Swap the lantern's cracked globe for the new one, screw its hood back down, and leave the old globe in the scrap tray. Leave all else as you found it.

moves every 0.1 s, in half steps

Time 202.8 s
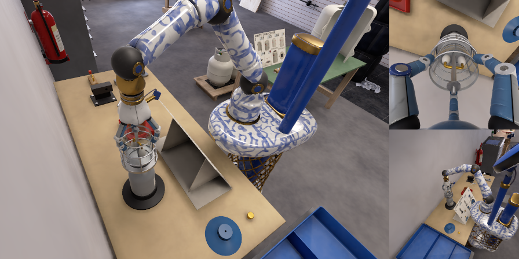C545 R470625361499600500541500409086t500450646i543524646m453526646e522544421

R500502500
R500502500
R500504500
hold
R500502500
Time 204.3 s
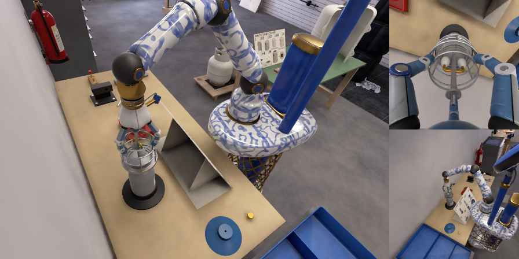C545 R470629361499600500541500409086t500450646i543524646m453526646e521545421

R499504502
R500504500
R500498500
hold
hold
Rt499514498i486491498m518487498
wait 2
Rt499508499i492494499m511492499
Rt500501500i499499500m502499500
Rt500499500i501501500m499500500
Rt500499500i501501500m499501500
Rt500499500i501501500m498501500
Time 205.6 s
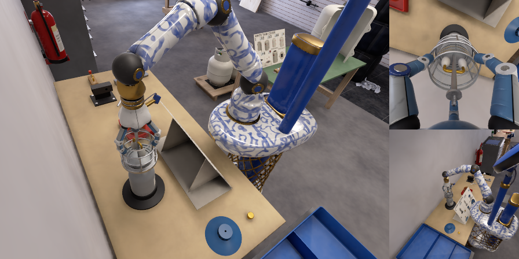C545 R470629361499600500541500409091t500448646i545525646m451527647e521545421

Rt500498500i502501500m498501500
Rt500492500i507504500m494504500
Rt500492500i507505500m495504500
Rt500494500i505504500m498502500
Rt500498500m501500500
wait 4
R500496500
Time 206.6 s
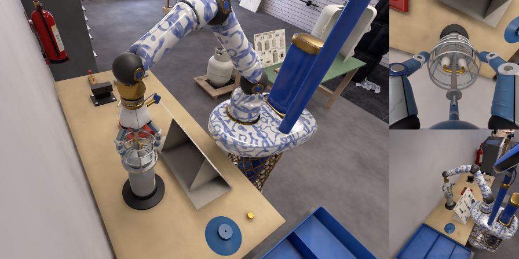C545 R470629361499600500541500409104t500440646i552530647m448530647e521545421

R500490500
R500482500
R502478501
R501472502
R499468502
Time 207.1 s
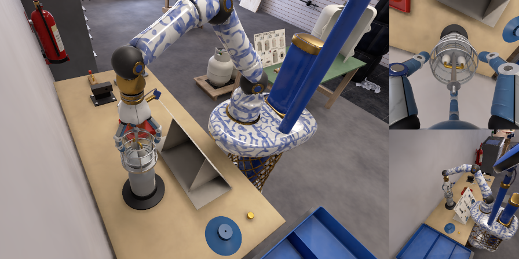C545 R470624361499600500541500409104t500440646i552530647m448530647e523544421

R499464502501500498500
R500462500
R498464499
R498468499
R499472498
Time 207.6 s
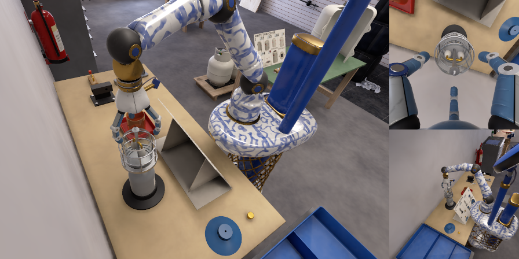C545 R470615362499600500541500409104t500440646i552530647m448530647e524543421

R501476498
hold
R500496500
hold
hold
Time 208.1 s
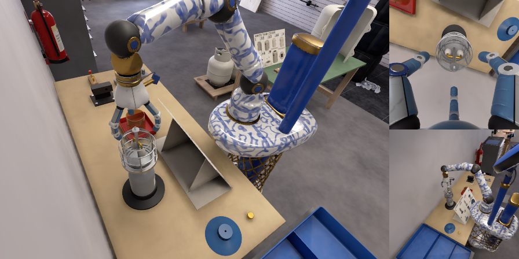C545 R470611361500600500541500409104t500440646i552530647m448530647e525543421

R500488500t500504500i497499500m503499500
R499474502t500510500i492496500m507496500
R501466502t500513500i489494500m510494500
R502462501t500509500i490494500m510494500
R503456497t500505500i491494500m510494500
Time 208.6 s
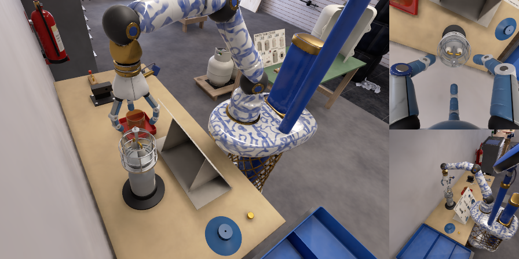C545 R470604361499600500541500409080t500452647i541524646m458524647e526542420

R508454494t500503500i496497500m504498500
R525462486t500504500i496498500m504498500
R541472478t500505500i498499500m503499500
R556488470t500502500i496498500m504498500
R565502466t500506499i490494498m510494498
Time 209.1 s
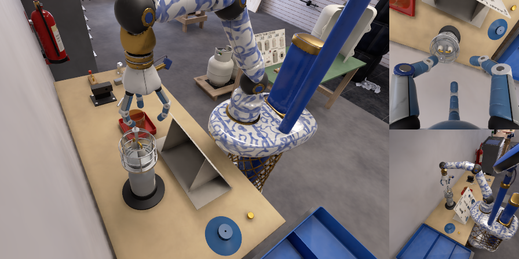C545 R480596356499600500541500409068t500457647i536521647m464521647e530539419

R572508464t500502500i498499500m502498500
R575508461t500501500i502501500m498501500
R578510457
R583510455t500499500
R588510454m499501500
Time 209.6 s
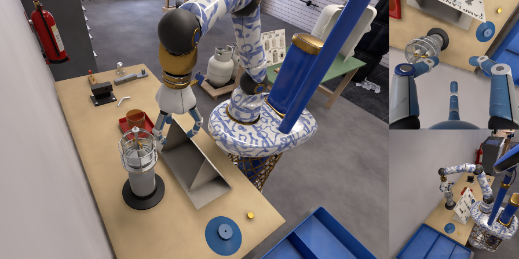C545 R501599345499600500541500409067t500459646i536521646m464521646e539535416

R587510456
R585508457
R583508455
R585510455
R585512455
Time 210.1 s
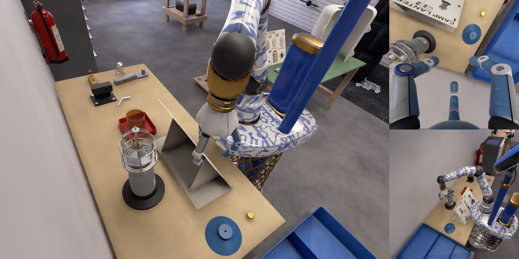C545 R524602332499600500541501409067t500458646i536521646m464521646e545534411

R586514453e502508471
R584520453
R577534455
R573548462
R558566470
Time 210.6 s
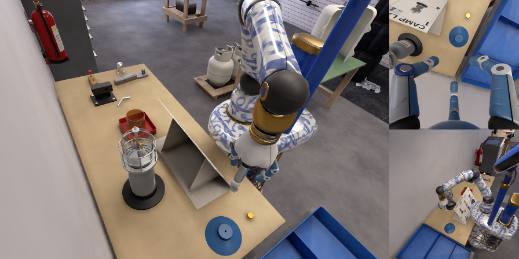C545 R545612321499600501541501409067t500458646i536521646m464521646e546537402

R543578479
R526588489
R516592494
R506594500
R501596502
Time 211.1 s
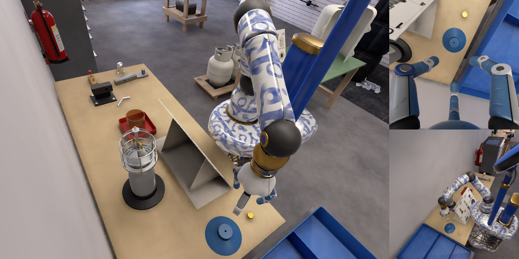C545 R551636318499600500541501409067t500458646i536521646m464521646e543542394

R499596502
R500596500
R500596500
R500592500
R498586499
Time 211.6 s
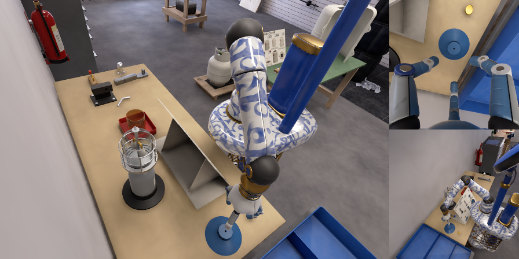C545 R551662318500600501541501409067t500458646i536521646m464521646e539551384

R498580499e484538469
R498572499
R500564500
R499556502
R499548502
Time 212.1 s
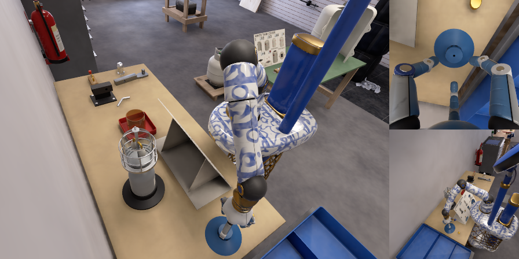C545 R551680318500600500541500409067t500458646i536521646m464521646e536561376

R499538502
R499532502
R500522500
R502514501
R500510500
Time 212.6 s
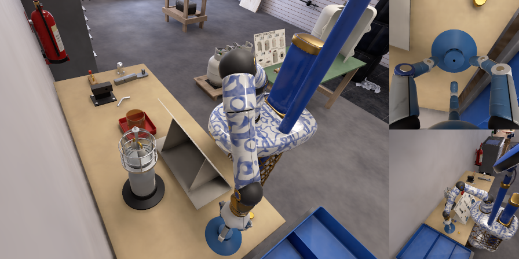C545 R551687318500600500541500409067t500458646i536521646m464521646e536565372

R500510500
R500510500
R500510500
R500510500
R500510500
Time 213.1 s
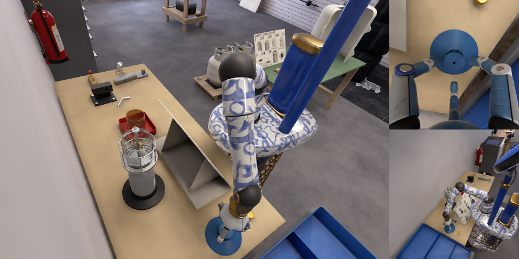C545 R551690318500600500541500409067t500458646i536521646m464521646e536567371

R500510500
R500512500
R500512500
R500510500
hold
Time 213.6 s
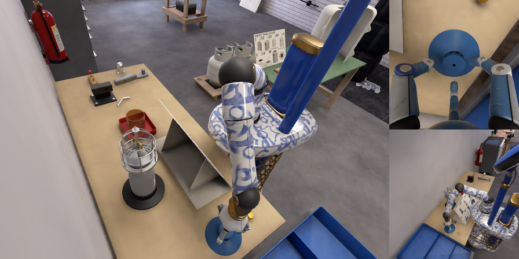C545 R551693318500600500541500409067t500458646i536521646m464521646e537569369

hold
hold
R499504502t500501500
R501510502t500504499i495497499m505497499
R501514502t500502500i498499500m502499500
R501516502t500502500i497498500m503498500
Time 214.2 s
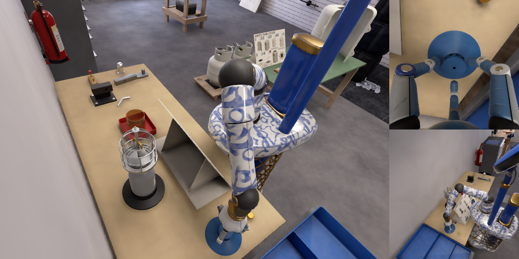C545 R551695319500600500541500409062t500461646i534519646m466520646e537570369

R501518502t500507499i492495498m509495498
R500516500t500501500i498499500m502499500
R500512500t500506499i492496498m508495498
R500510500t500497501i504502502m496502502
R502508501i504502502m496502502
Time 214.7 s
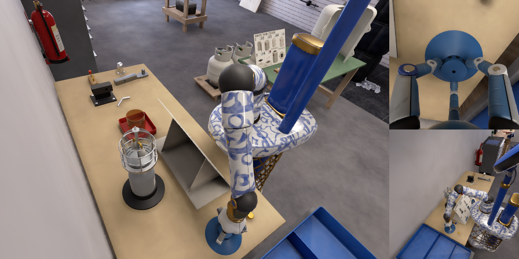C545 R551699319500600500541500409054t500464646i530517646m470517646e537572367

R502508501i505503502m495503502
Ri502502500m498502500
Rm500500499
Ri500500499
hold
Rt500503500i498498500m502499500
Rt500505500i496498500m504498500
hold
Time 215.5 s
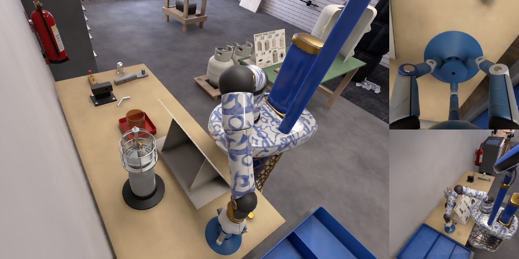C545 R551700319500600500541500409056t500464646i532518646m468518646e537573366

Rt500505500i496498500m504498500
Rt500499500i496498500m499500500
Ri496498500m499500500
Rt500504499i497498499m504497499
Rt500512497i488493496m514492496
Rt500519494i481489492m522488492
Rt500519493i479487490m523487490
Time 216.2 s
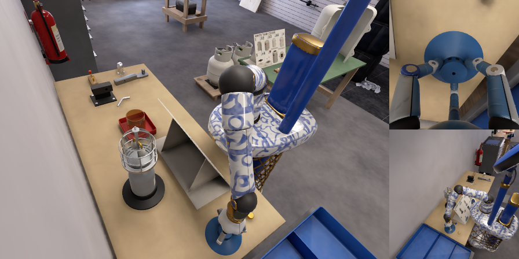C545 R551700319500600500541500409049t500468646i527516646m471517646e537573366

hold
hold
R498494501t500517494
R498486501
R498480499
R500476500
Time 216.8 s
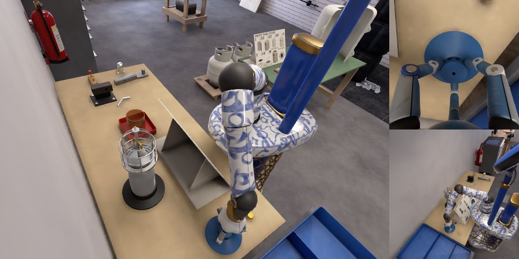C545 R551698319500600500541500409049t500468646i527516646m472517646e537571368

R499472502
R499468502
R500462500i479489491
R500458500
R500454500
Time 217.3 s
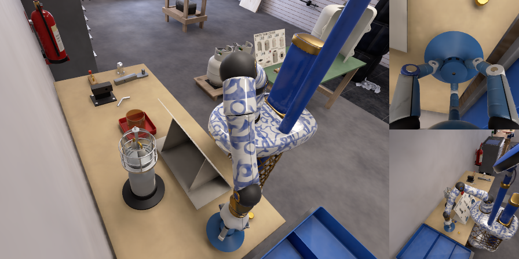C545 R551689319500600500541500409049t500468646i527516646m471517646e537565372

R500450500
R502444501
R500438500
R502430501
R502426501e499468533
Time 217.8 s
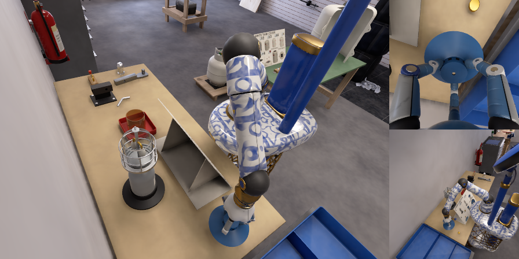C545 R551673319500600500541500409049t500468646i527516646m471517646e538556379

R501422498
R496420499
R498416499
R500414500
R500414500
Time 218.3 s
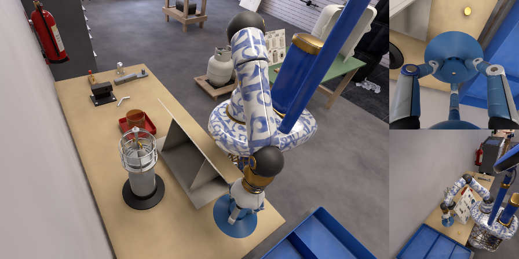C545 R551653319499600500541500409049t500468646i527516646m471517646e540547388

R501416498
R498416499
R498412499
R498410501
R498410501
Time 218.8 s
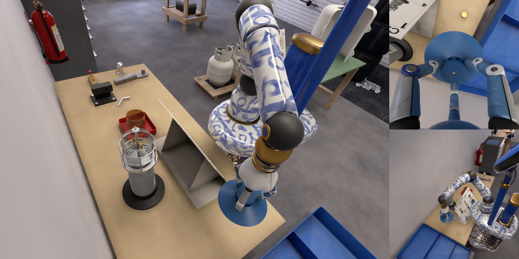C545 R551627319499600500541500409049t500468646i527516646m471517646e545540396

R495412505
R489416509
R475420514
R464426517
R450438523
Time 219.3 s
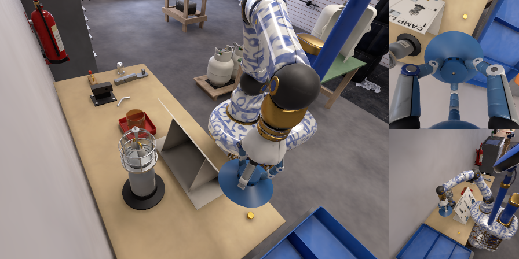C545 R546605322500600499541500409049t500468646i527516646m471517646e548536403

R440450529
R430464537
R427474540
R424482541e484498527
R422488541
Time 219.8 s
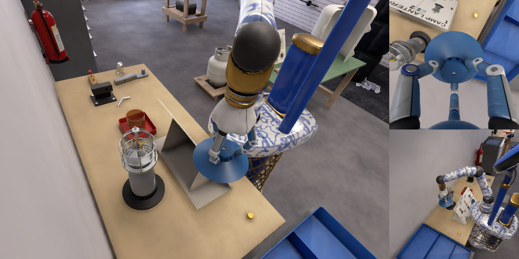C545 R528596331500600499541500409049t500468646i527516646m471517646e546534410

R420490540
R423488539
R424486541
R422486541
R422488541
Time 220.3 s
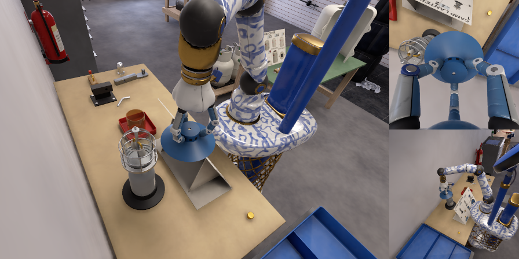C545 R506592342500600500541500409049t500468646i527516646m471517646e541535415

R423490539
R424488541
R426488542
R429488540
R429488540
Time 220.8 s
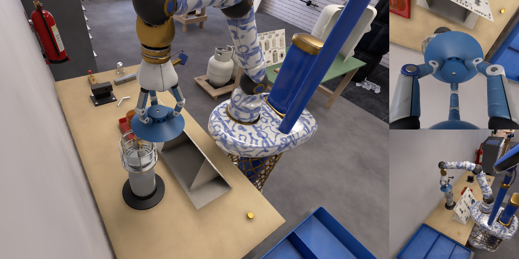C545 R488590352500600500541500409049t500468646i527516646m471517646e534538417

R432490537
R435498534
R444514528
R459532520
R478540511
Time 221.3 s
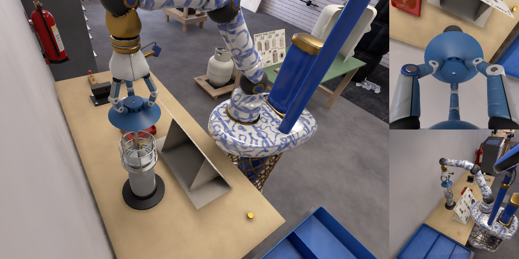C545 R470592361500600500541500409049t500468646i527516646m471517646e526542418

R490542506
R498538501i478489491
R501534498
R501526498
R502518501
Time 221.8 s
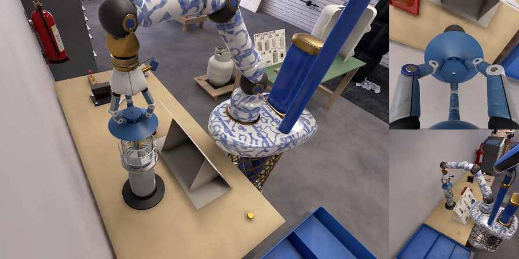C545 R469602361500600500541500409048t500468646i527516646m471517646e525543419

R502514501
R502512501
R500510500
R500510500
R500510500
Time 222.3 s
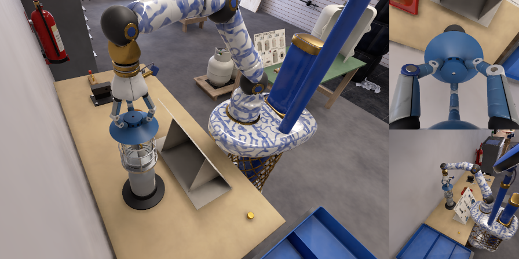C545 R469605361500600500541500409048t500468646i527516646m471517646e525542420

R500510500
R500510500
R500512500
R500510500
R499508502
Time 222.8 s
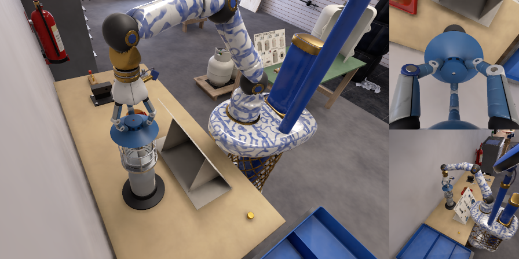C545 R469609361500600500541500409048t500468646i527516646m471517646e525543420

hold
R500500500
hold
hold
R502502499
R502506499
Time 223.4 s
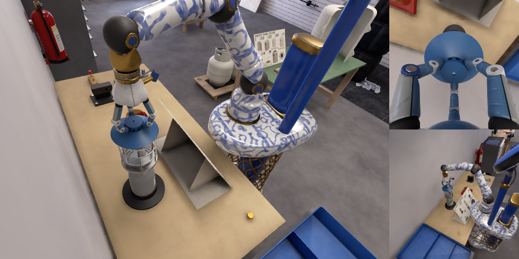C545 R469610361500600500541500409048t500468646i527516646m471517646e525543420

R503508497
R505510497t501517494i479489491m523488491
R502510499
R501510498e493504504
R500508500
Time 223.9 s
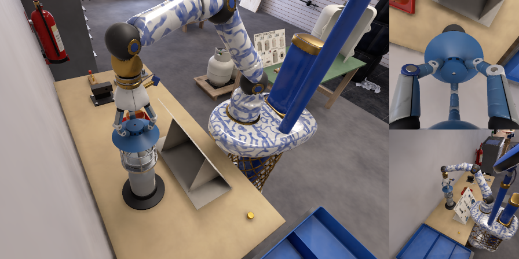C545 R470613361500600500541500409049t500468646i527516646m471518646e524543420

R500506500
hold
hold
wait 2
R499500502
hold
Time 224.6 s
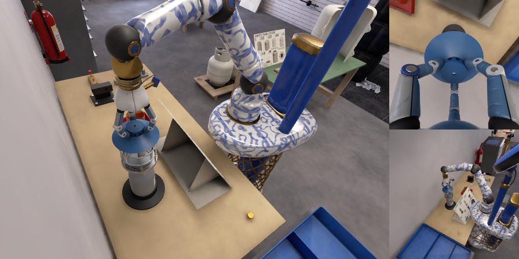C545 R470613361500600500541500409049t500468646i527516646m471518646e524543421

R501500502
R501500502
hold
R500502500
R500502500
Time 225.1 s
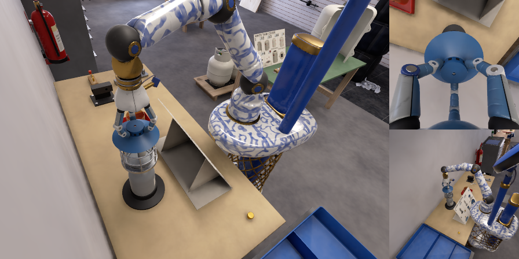C545 R470614361500600500541500409049t500468646i527516646m471518646e524543421

hold
R499500502
hold
R500502500
R500502500
R500502500
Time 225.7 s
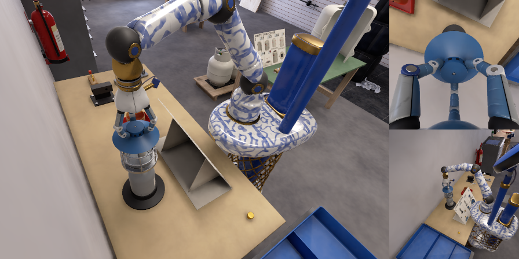C545 R470615361500600500541500409049t500468646i527516646m471518646e524543421

hold
R500502500
R500502500
R500502500
R500502500
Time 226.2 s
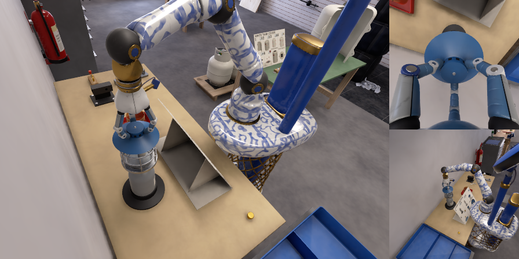C545 R469615361500600500541500409049t500468646i527516646m471518646e524543421

R500504500
hold
R499502502
R499502502t501517494i478489490m522488490
R500502500
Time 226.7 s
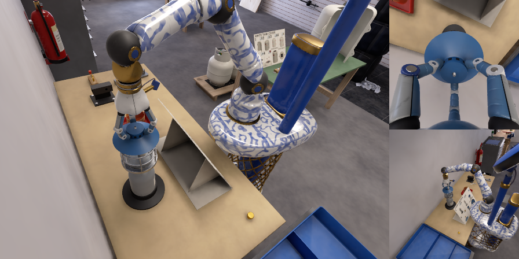C545 R469616361500600500541500409049t500468646i527516646m471518646e523544421

R500502500
R500502500
R500502500
R500502500
hold
R500498500
hold
R500500500
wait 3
Rt501514496i482491493m518490493
Rt500505499i493497498m507496498
Rt500499500i501500500m499500500
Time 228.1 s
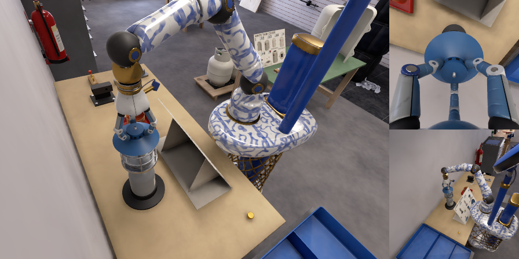C545 R469617361500600500541500409052t500467646i528517646m470518646e523544421

Rt500499500i501501500m499501500
Rt500498500i501501500m499501500
Rt500498500i501501500m499501500
Rt500495500i505503500m496502500
Rt500495500i506503500m495502500
Ri505502500m497501500
hold
